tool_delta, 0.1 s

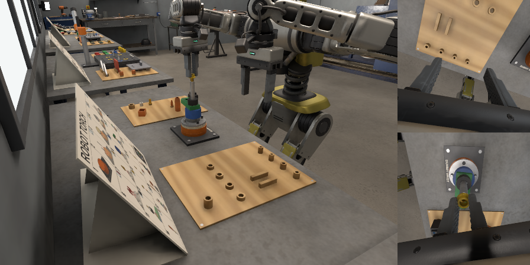R -29 225 925, 0 100 0, -75 0 -67, 17. L 146 226 689, 0 100 0, -60 0 80, 70. Base. Camera 1236, -1 44 90, 100 2 0

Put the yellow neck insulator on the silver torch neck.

R500500506500500500483 L500500500 B500500500
